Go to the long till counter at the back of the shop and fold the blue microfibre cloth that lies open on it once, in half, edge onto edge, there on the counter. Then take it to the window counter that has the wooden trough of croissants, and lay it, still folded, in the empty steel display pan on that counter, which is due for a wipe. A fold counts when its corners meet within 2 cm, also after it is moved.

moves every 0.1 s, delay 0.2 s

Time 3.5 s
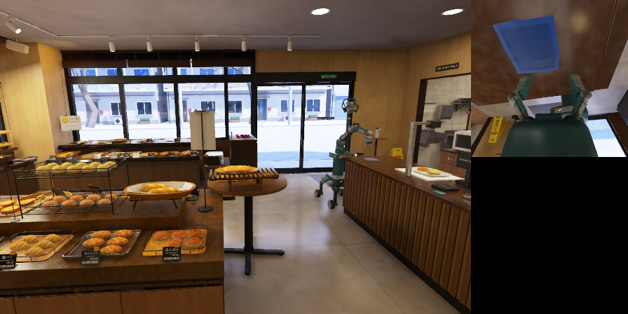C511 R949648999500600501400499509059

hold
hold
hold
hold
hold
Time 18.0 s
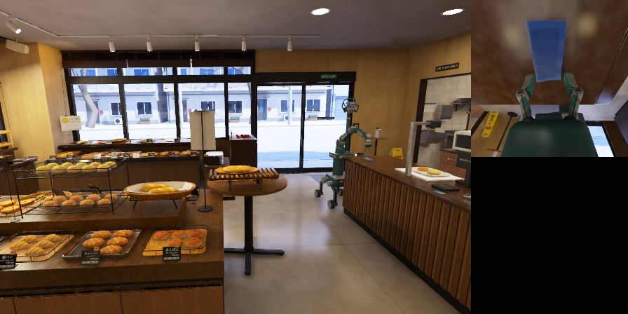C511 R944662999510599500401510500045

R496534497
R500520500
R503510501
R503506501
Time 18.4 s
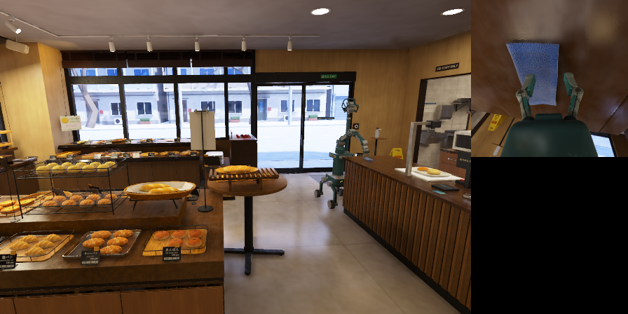C511 R941679999520598500402520500045

R505502501
R508499501
R509498501
R508498501
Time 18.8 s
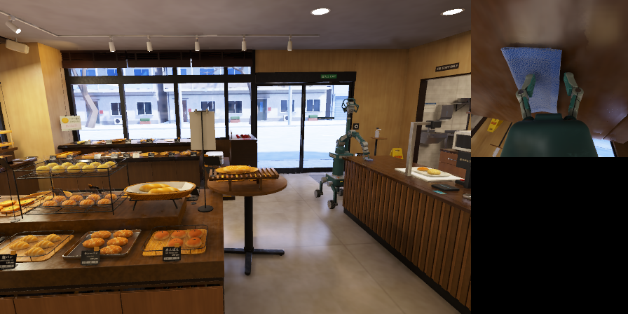C511 R943682999520598500402520500045

R508498500
R507498500
hold
R499497501
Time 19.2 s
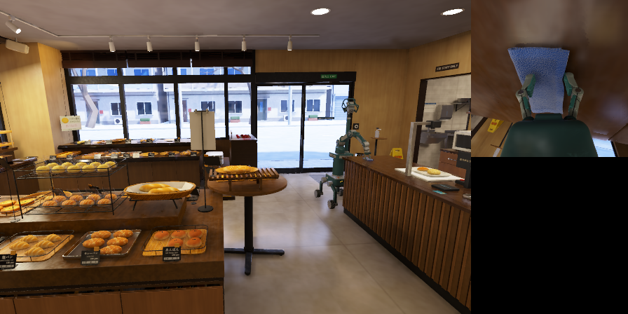C511 R947682999520598500402520500045

R495492501
R492485502
R495470504500500503500
R500458506500500507500
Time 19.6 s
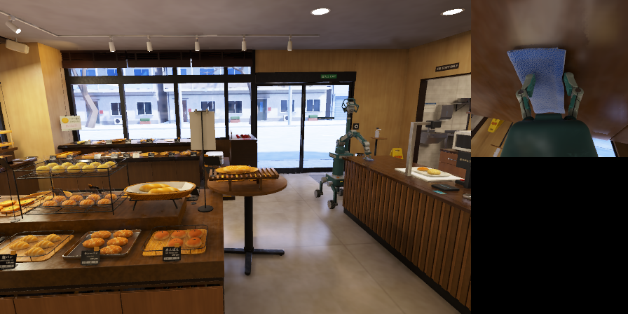C511 R947681999520598500402520500045

R505456509500500508500
R506460513501500507500
R507466514501500506500
R507471513500500506500
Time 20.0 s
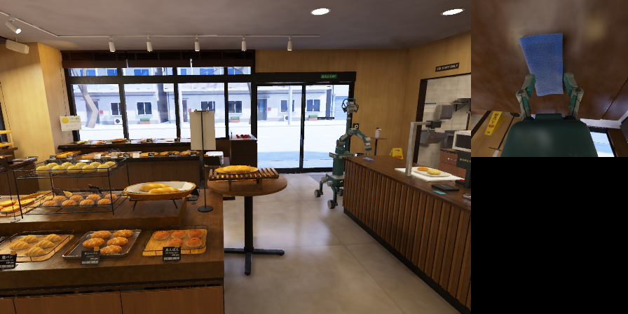C511 R947666999513599499401513500045

R507476513500500505500
R506479512500500504500
R504483510500500503500
R504487508500500502500
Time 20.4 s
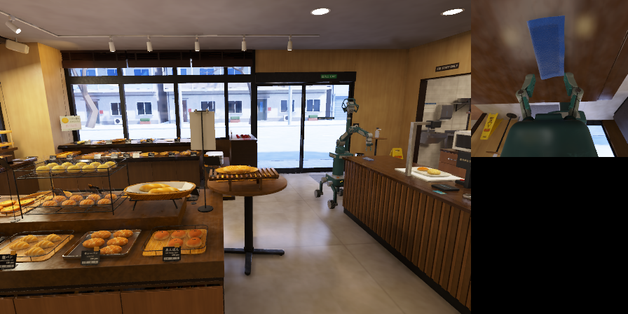C511 R950653999504600500400504500045

R502493505
R500496502500500501500
R499498501
hold
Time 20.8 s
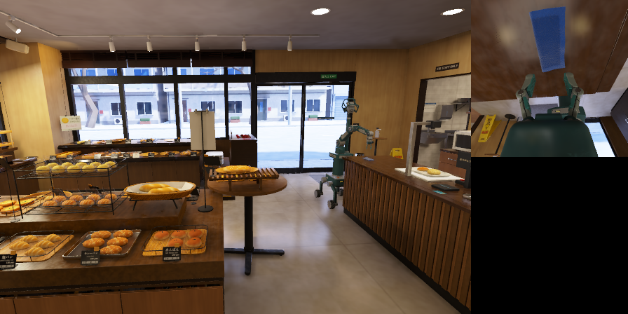C511 R952648999500600500400500500045

R499502501
R498516499500499499500
R498533497500497500500
R498541496500497500500
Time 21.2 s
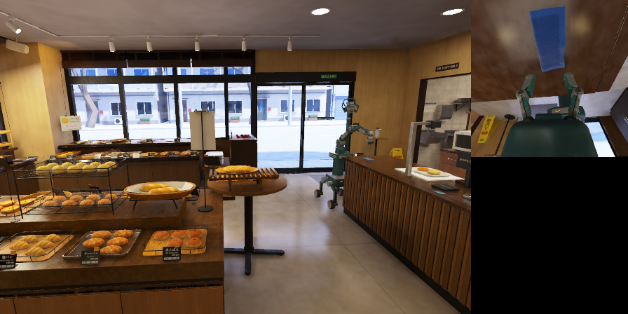C511 R952649999499600500400499500045

R498541496500497500500
R498541496500497500500
R498539496500497500500
R498530498
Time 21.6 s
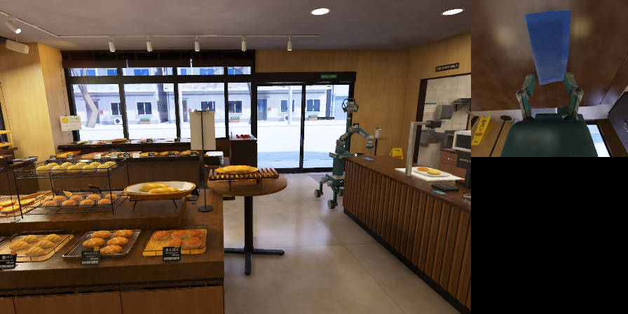C511 R952666999500600500400500496045

R499521500
R499514501
R499511501
R499504501
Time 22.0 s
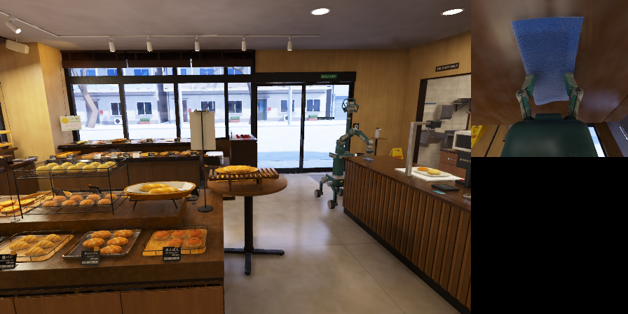C511 R952680999500600500400500493045

hold
hold
R499501501500500500490
hold
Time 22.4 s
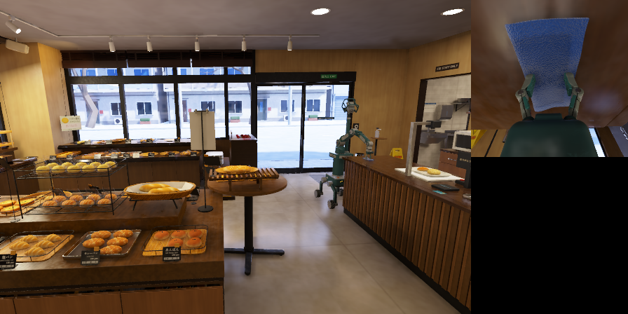C511 R952683999500600500400500493046

R499500501
R499501501500500500496
hold
hold
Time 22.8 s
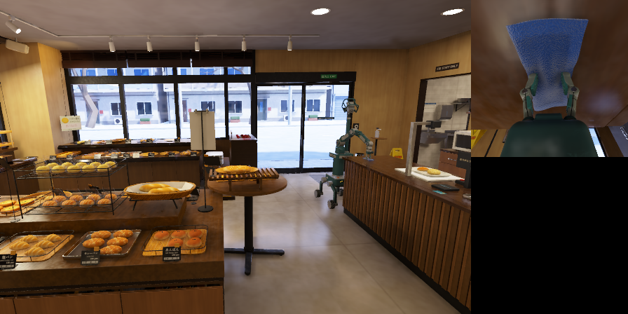C511 R952682999500600500400500493037

R499502501500500500490
hold
R499502502500500499492
hold
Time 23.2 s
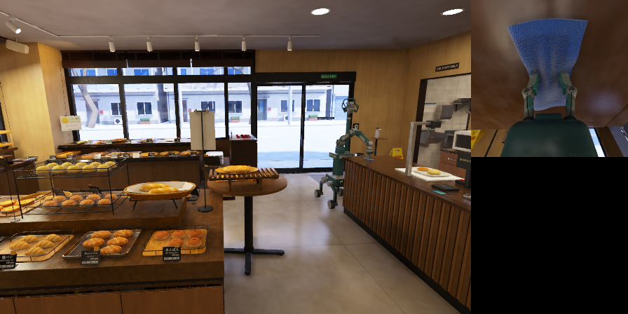C511 R952682999499600499400499493027

R499503502501500500490
hold
hold
hold
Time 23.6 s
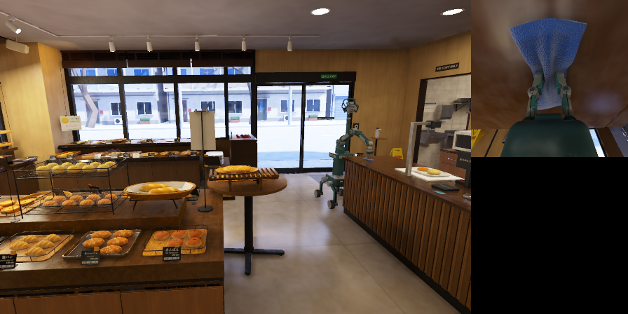C511 R951682999500600499400500493014

R499502501500500500494
R499502501500500500494
hold
hold
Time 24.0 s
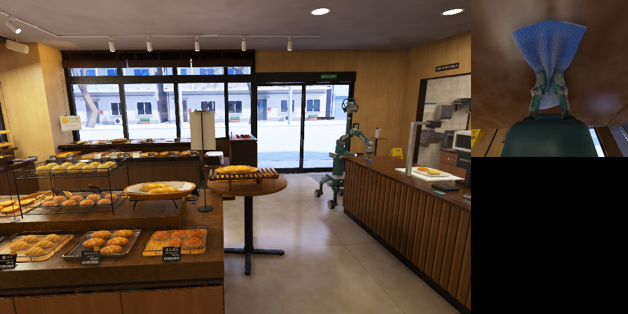C511 R951682999500600499400500493008

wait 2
R499499502
R498483504
R497464507
R495453513500499500500
R492454519
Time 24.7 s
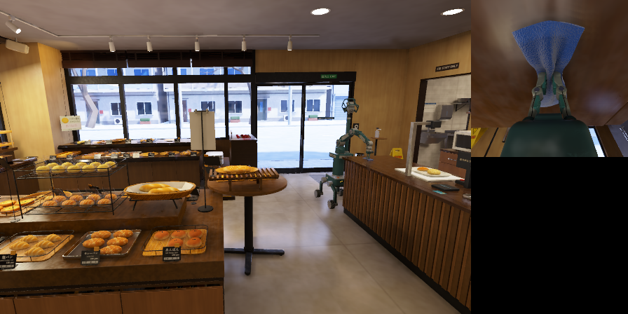C511 R951677999500600500400500493008

R489460525
R487464530500499500500
R486468534
R485472537
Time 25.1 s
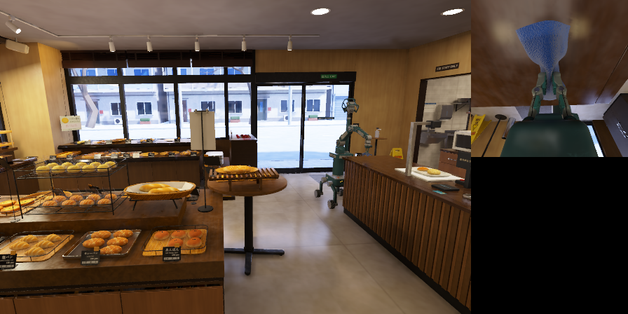C511 R948661999500600499400500492008

R483477539501499500500
R482480540
R482482542
R483484543500499500500
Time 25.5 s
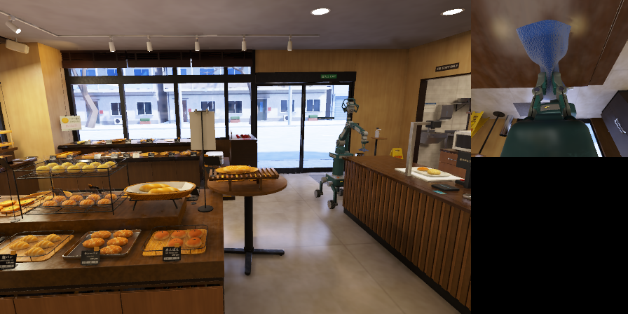C511 R942649999500600499400500490008

R482487543
R481489543
R481490544501499500500
R483492541
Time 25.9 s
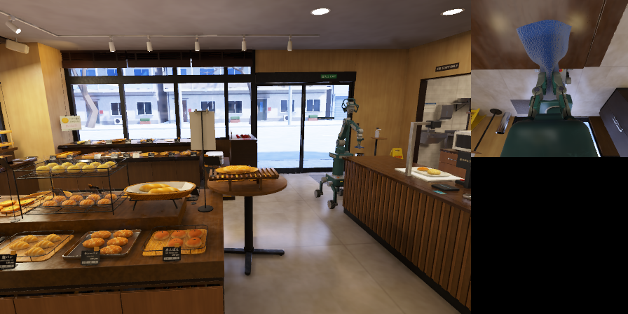C511 R934643999500600499401500489008

R489495525
R496497509
hold
hold
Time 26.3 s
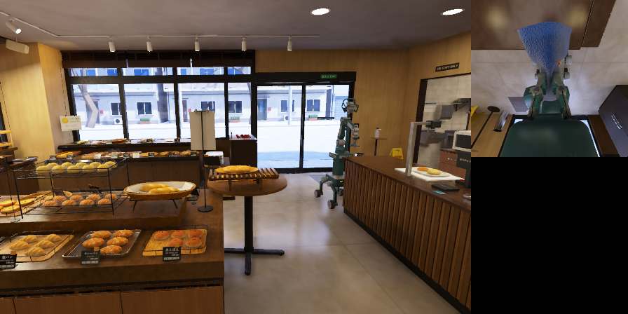C511 R927640999500600500401500488008

hold
hold
hold
R500499500
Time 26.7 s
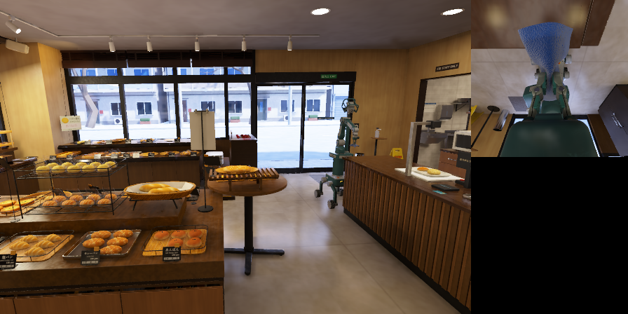C511 R927640999500600500401500488008

hold
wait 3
B500498500
B500493498
B499485497
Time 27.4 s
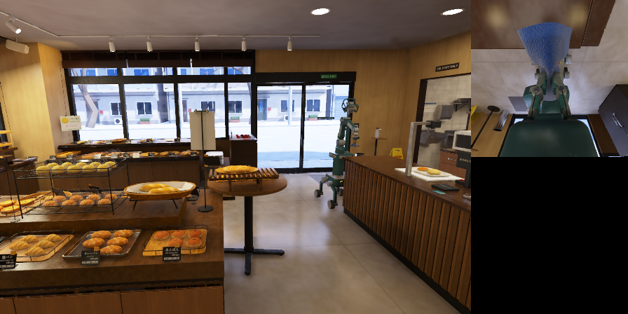C511 R927640999500600500401500488008

B499477495
B499469493
B498462492
B498456491
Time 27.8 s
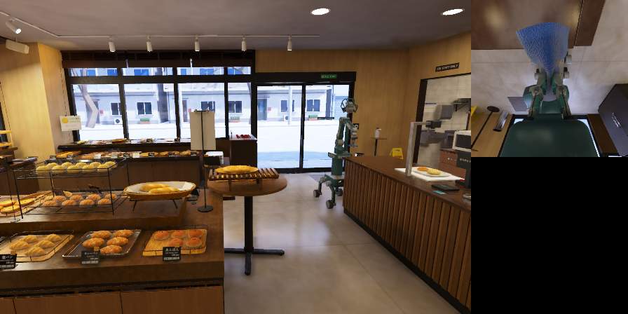C511 R917640999500600500401500490008

B498450489
B497445488
B497441487
B497438486
